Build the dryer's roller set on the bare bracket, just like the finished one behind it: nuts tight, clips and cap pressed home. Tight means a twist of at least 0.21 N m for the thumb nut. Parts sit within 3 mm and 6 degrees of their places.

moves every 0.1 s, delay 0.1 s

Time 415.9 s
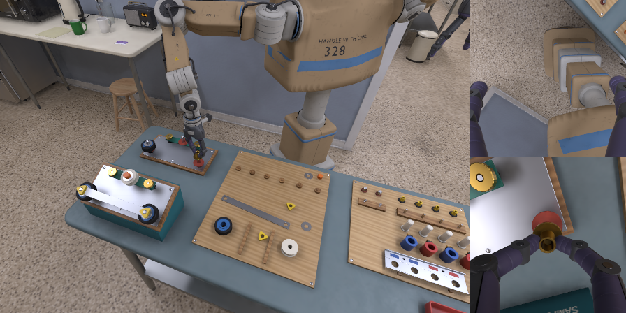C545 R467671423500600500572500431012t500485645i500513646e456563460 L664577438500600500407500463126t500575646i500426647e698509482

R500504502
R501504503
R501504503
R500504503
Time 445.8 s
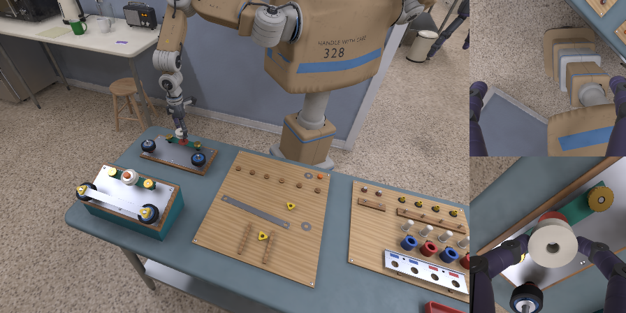C545 R447671454500600500552500414042t500475646i500534646e461555482 L664577439500600500407500463126t500575646i500426647e697509483

R501504501
R501504502
R501504502
R500504502
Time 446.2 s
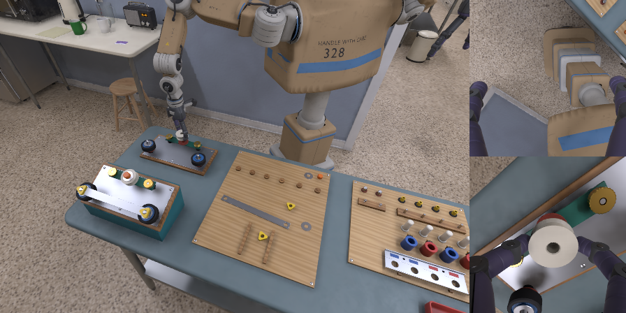C545 R447673454500600500552500414042t500476646i500535646e461557481 L664577438500600500407500463126t500575646i500426647e697509483

R500504502
R500504501
R500504501
R501503501
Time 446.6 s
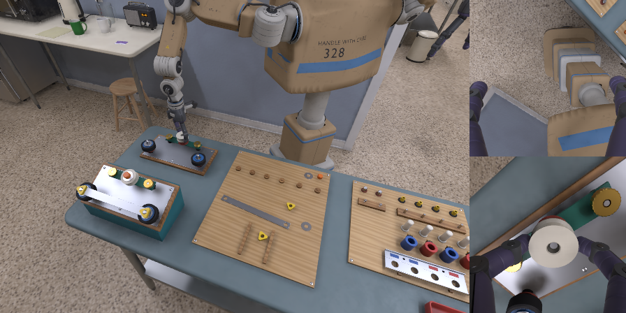C545 R447676454500600500552500414042t500476645i500535646e460559481 L664577438500600500407500463126t500575646i500426647e697509483

R501503501
R501504501
R501504501
R501504501
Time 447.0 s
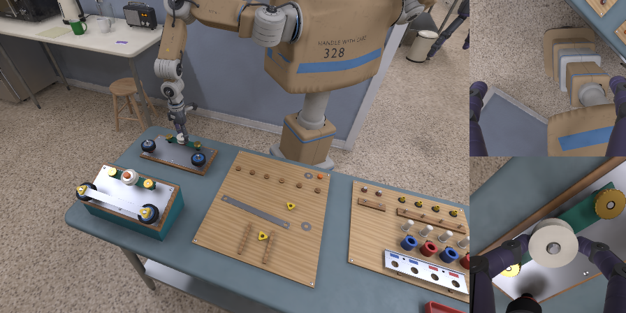C545 R447678454500600500552500414042t500476646i500535646e460561480 L664577438500600500407500463126t500575646i500426647e697509483

R501504501
R501503501
R501498501
hold
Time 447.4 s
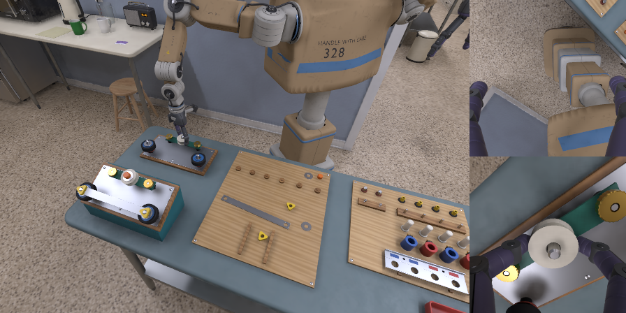C545 R447679454500600500552500414042t500476646i500535646e460561480 L664577439500600500407500463126t500575646i500426647e697509483

hold
hold
hold
hold
Rt500508498i500485497
